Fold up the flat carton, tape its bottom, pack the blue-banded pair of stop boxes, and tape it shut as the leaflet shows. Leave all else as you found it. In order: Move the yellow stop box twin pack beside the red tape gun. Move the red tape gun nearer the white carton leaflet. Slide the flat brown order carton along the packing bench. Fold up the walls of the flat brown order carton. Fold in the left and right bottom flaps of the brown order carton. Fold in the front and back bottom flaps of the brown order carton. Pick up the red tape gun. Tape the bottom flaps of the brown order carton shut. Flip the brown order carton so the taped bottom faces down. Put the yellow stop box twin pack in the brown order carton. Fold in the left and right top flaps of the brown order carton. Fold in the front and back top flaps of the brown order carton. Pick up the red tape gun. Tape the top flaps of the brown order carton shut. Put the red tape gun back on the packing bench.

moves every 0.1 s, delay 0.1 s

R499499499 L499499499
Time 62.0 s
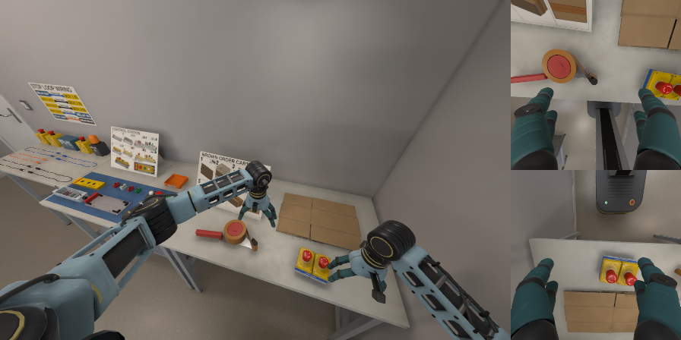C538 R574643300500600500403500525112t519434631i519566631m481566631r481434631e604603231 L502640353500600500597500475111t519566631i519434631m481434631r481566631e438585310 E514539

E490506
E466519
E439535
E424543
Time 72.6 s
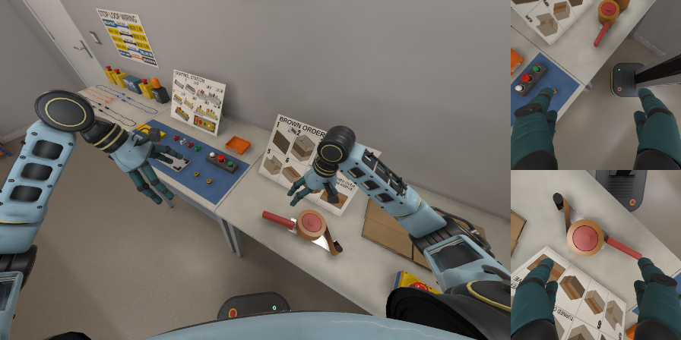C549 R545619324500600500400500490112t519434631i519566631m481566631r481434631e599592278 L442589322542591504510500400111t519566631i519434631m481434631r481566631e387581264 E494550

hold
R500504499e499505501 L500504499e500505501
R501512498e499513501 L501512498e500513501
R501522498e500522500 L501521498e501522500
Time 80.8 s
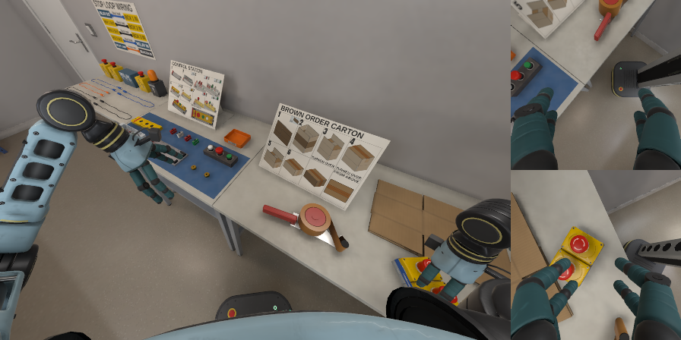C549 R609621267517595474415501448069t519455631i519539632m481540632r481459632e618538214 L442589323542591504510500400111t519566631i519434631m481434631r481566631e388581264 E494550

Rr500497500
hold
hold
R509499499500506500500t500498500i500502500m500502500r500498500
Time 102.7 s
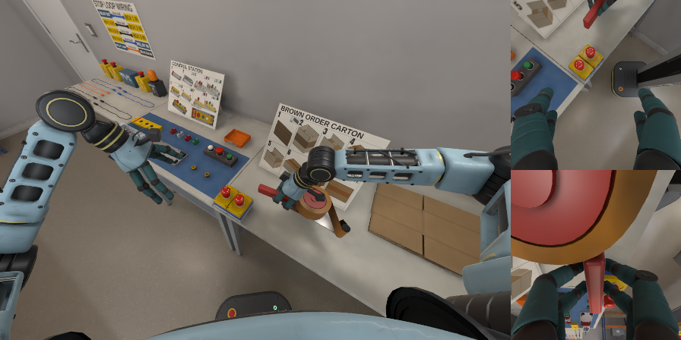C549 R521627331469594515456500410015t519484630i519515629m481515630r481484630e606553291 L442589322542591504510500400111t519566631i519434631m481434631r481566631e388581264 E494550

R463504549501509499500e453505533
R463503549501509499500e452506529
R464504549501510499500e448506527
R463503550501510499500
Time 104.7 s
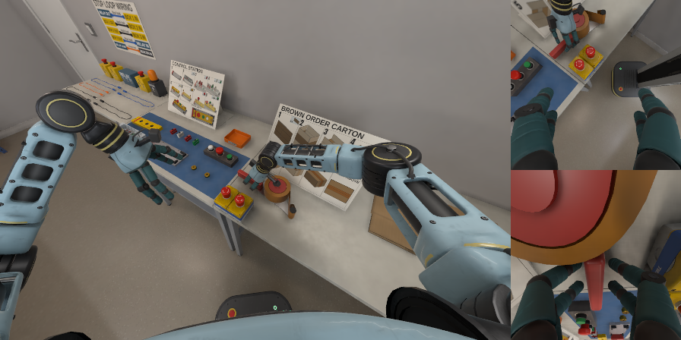C549 R498649362473594521439500421036t519474631i519525631m481526631r481474631e570567308 L442589322542591504510500400111t519566631i519434631m481434631r481566631e388581264 E494550

R501457499t500490500
R501440499
R501437499e512469502
R501452498
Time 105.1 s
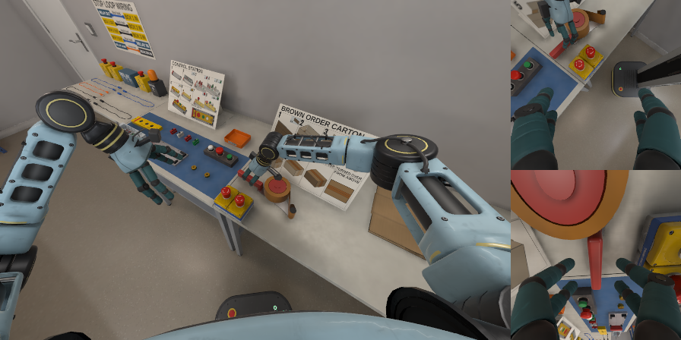C549 R498634362473594522439501421057t519463631i519536631m481536631r481464631e574560309 L442589322542591504510500400111t519566631i519434631m481434631r481566631e388581264 E494550

hold
hold
hold
R501498500
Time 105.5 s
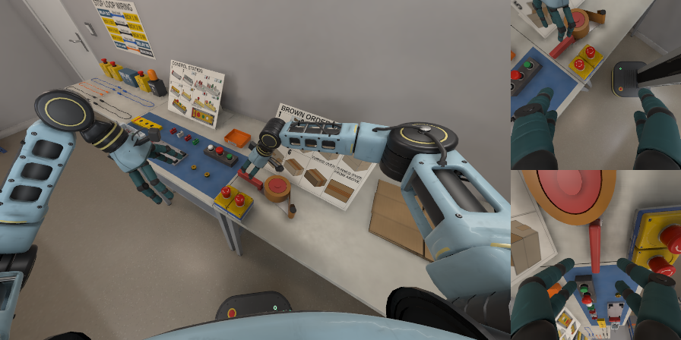C549 R498627362473594521439500421057t519463631i519536630m481537631r481463631e575556309 L442589322542591504510500400111t519566631i519434631m481434631r481566631e388581264 E494550

hold
R501488499500504500500t500488500i500512500m500512500r500488500
R501470499499512499500
R501453498499519499500
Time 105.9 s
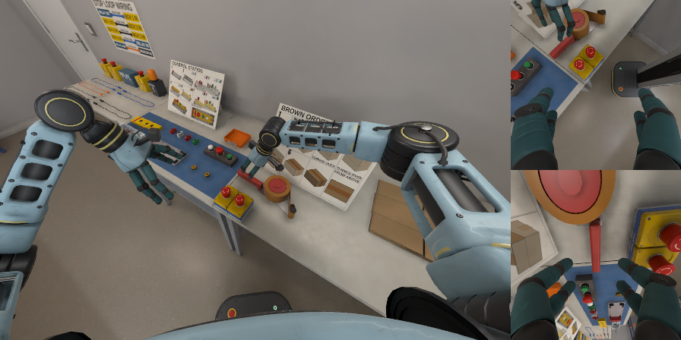C549 R498625362473594522437500422068t519458631i519541631m481541631r481459631e575555309 L442589322542591504510500400111t519566631i519434631m481434631r481566631e388581264 E494550

R502444497498523498500i500505500m500505500r500495500
R506445496498524498500
R513451495497525499500e502472498
R523461493497525499500
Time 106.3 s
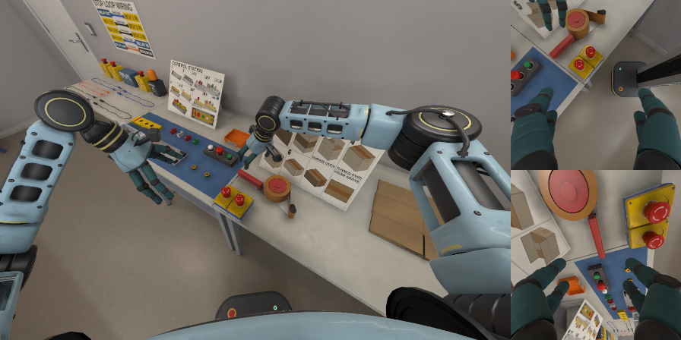C549 R500609362481595526420500440081t519451631i519548631m481548631r481452631e576548309 L442589322542591504510500400111t519566631i519434631m481434631r481566631e388581264 E494550

R533470490497525499500
R542480487497525499500
R551489485497525499500
R556495484497525499500
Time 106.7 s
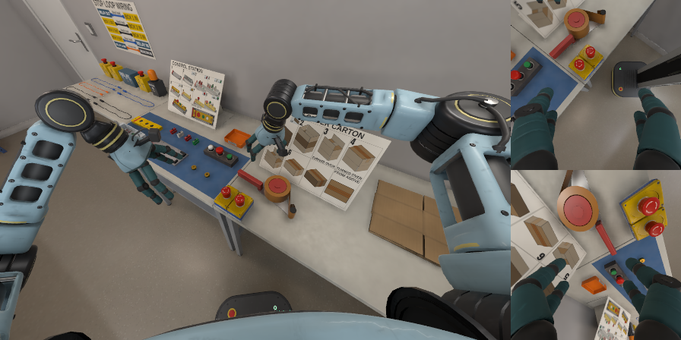C549 R512599358489596527406499467081t519451631i519548631m481549631r481451631e584540305 L442589322542590504510500400111t519566631i519434631m481434631r481566631e388581264 E494550

R560498484496525499500
R561499483496525499500e539498477
R561500483496525499500e538499475
R561500483496525499500e534500475
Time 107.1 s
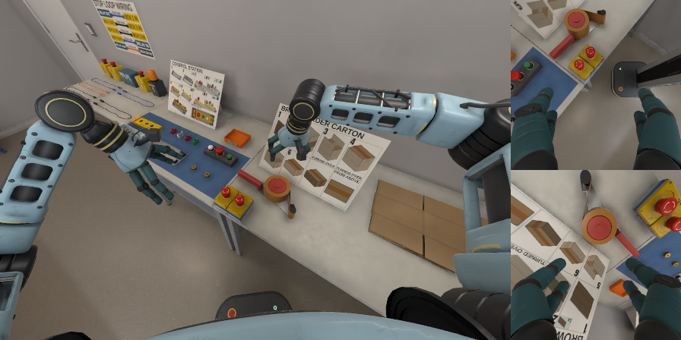C549 R528599354496596526400499490081t519451631i519548631m481549631r481451631e594540300 L442589322542590504510500400111t519566631i519434631m481434631r481566631e388581264 E494550

R561500483496525499500e535503472
R561501483496525500500e532503471
R561501483496525500500
R561501483497526500500
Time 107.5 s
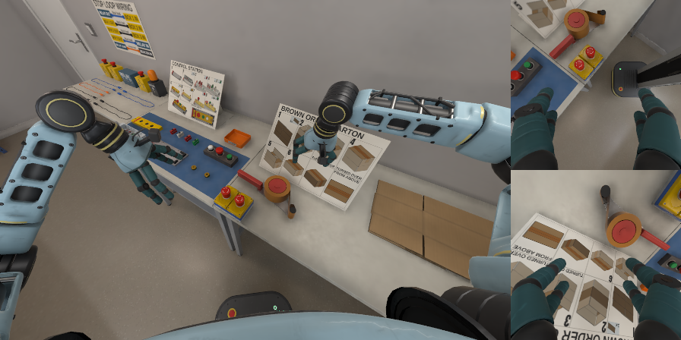C549 R547599349503597523402498518081t519451631i519548631m481549631r481451631e605541291 L442589322542590504510500400111t519566631i519434631m481434631r481566631e388581264 E494550

R561500483497526500500
R561500482497526501500
R561500482497525501500
R561500482497525501500
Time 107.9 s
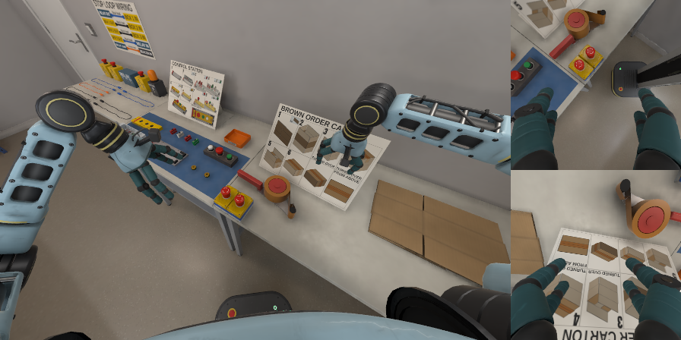C549 R567599344507598519410498544081t519451631i519548631m481549631r481451631e615543279 L442589322542591504510500400111t519566631i519434631m481434631r481566631e388581264 E494550

R561500483497525501500
R561500483497525501500
R561501483497525501500
R561501483497525501500
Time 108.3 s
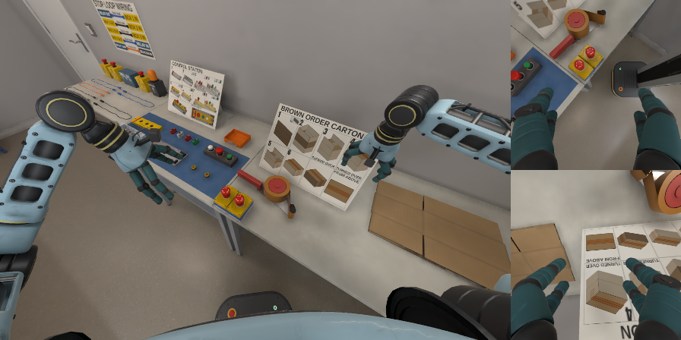C549 R586599338509599513426498567081t519451631i519548631m481549631r481451631e621547268 L442589322542591504510500400111t519566631i519434631m481434631r481566631e388581264 E494550

R561500483497526502500
R561500483498526502500
R561500483498525502500
R560500483498525502500
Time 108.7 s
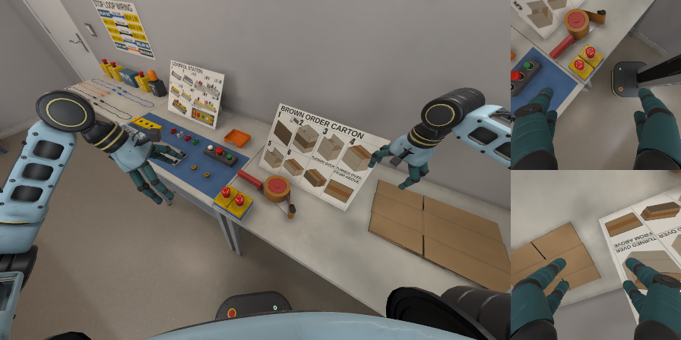C549 R605599333510599508447498585081t519451631i519548631m481549631r481451631e624550257 L442589322542591504510500400111t519566631i519434631m481434631r481566631e388581264 E494550

R560500483498525502500
R560500483499525502500
R560500483499525502500
R558502483499525502500e500505490
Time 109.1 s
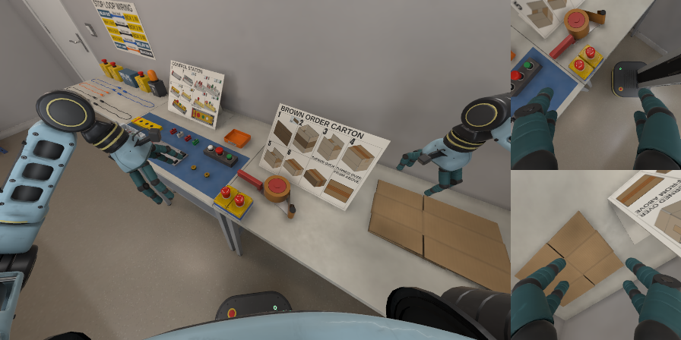C549 R625600328508600504473499596081t519451631i519548631m481549631r481451631e625552250 L442589323542591504510500400111t519566631i519434631m481434631r481566631e388581264 E494550

R553507484499525502500e499505494
R545514487500525502500e499505497
R537523489500525502500
R527533492500525501500
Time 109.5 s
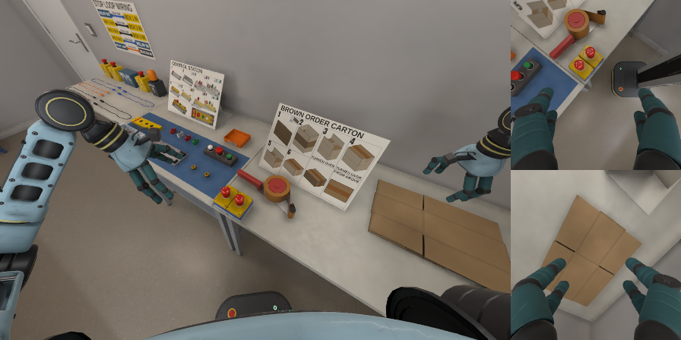C549 R641602324505600501500499600081t519451631i519548631m481549631r481451631e626553248 L442589323542591504510500400111t519566631i519434631m481434631r481566631e387581264 E494550

R517543494500525501500
R509551497501525502500
R504557498501525502500
R501560499501525502500
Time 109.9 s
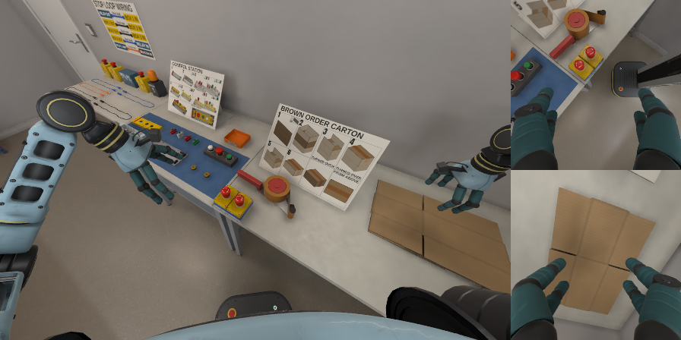C549 R647617322502600499528500596081t519451631i519548631m481549631r481451631e626554248 L442589323542591504510500400111t519566631i519434631m481434631r481566631e387581264 E494550

R500561499501525502500
R499551499502520502500
R499532498502513501500
R499515498
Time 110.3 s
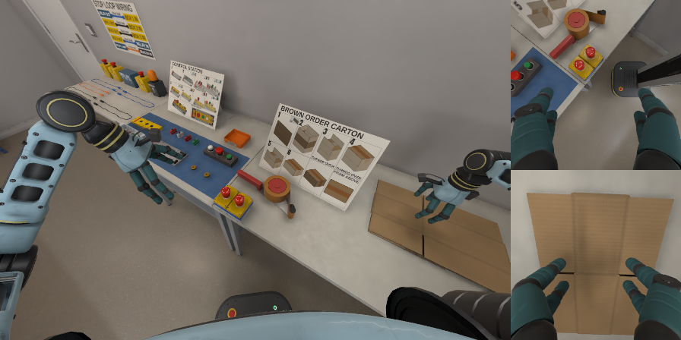C549 R648635322500600499551501586081t519451631i519548631m481549631r481451631e625554253 L442589323542591504510500400111t519566631i519434631m481434631r481566631e387581264 E494550

hold
hold
hold
hold
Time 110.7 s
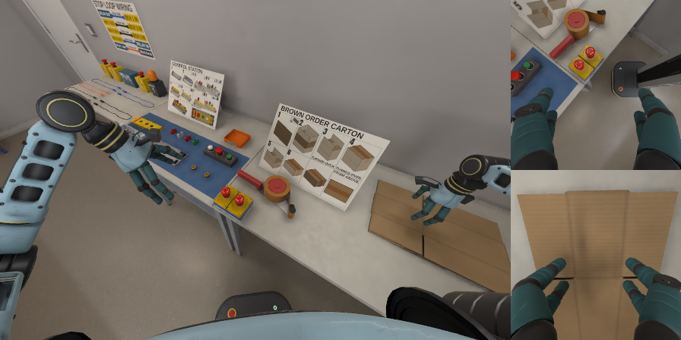C549 R648637322500600501554500584081t519451631i519548631m481549631r481451631e625554254 L442589323542591504510500400111t519566631i519434631m481434631r481566631e387581264 E494550

hold
R498499500
hold
hold
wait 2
